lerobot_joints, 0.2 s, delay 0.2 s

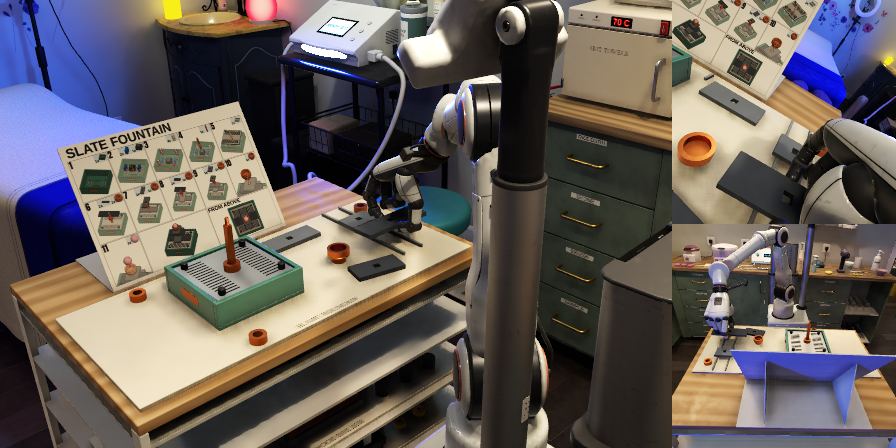R joints 43 8 105 24 55 -74, 550 -283 43, 0 13 -99, 100 -5 0, 28, tips 23 32 155, 24 99 156, 10 64 89, -14 60 80, -31 59 73. Torso joints 350. Base. Camera -448 727 740, 68 -59 -43, -67 -74 -5
{"j1.pos": 42.8, "j2.pos": 8.4, "j3.pos": 104.6, "j4.pos": 23.8, "j5.pos": 55.5, "j6.pos": -73.7, "grip.pos": 20, "thumb_x.pos": 23.0, "thumb_y.pos": 32.4, "thumb_z.pos": 154.9, "index_x.pos": 23.6, "index_y.pos": 99.0, "index_z.pos": 156.4, "middle_x.pos": 9.5, "middle_y.pos": 64.1, "middle_z.pos": 89.0, "ring_x.pos": -14.1, "ring_y.pos": 60.3, "ring_z.pos": 79.8, "little_x.pos": -30.9, "little_y.pos": 59.3, "little_z.pos": 72.6, "t1.pos": 350.0, "forward.pos": 0.0, "left.pos": 0.0, "turn_left.pos": 0.0}

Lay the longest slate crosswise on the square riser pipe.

{"j1.pos": 37.7, "j2.pos": 0.4, "j3.pos": 106.1, "j4.pos": 14.8, "j5.pos": 50.8, "j6.pos": -48.6, "grip.pos": 9, "thumb_x.pos": 25.0, "thumb_y.pos": 50.1, "thumb_z.pos": 148.7, "index_x.pos": 26.3, "index_y.pos": 82.5, "index_z.pos": 150.3, "middle_x.pos": 9.5, "middle_y.pos": 64.2, "middle_z.pos": 89.0, "ring_x.pos": -14.3, "ring_y.pos": 60.7, "ring_z.pos": 79.3, "little_x.pos": -30.4, "little_y.pos": 59.2, "little_z.pos": 72.6, "t1.pos": 350.1, "forward.pos": 0.0, "left.pos": 0.1, "turn_left.pos": 0.0}
